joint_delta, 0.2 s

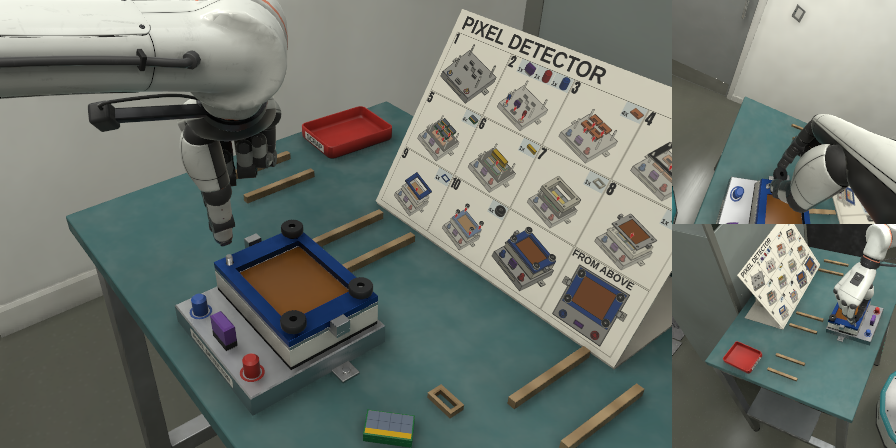R joints 15 -10 113 15 80 -105, 491 21 133, -1 0 -100, 57 82 -1, 8, tips 21 45 177, 23 84 178, 9 64 89, -15 61 79, -31 60 72. Torso joints 355. Base. Camera 68 -517 611, 61 52 -59, 64 -77 -2

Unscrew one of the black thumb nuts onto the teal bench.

R476474524515436598492t502509498i501490497m500499500r501500500l501500500 B500500500
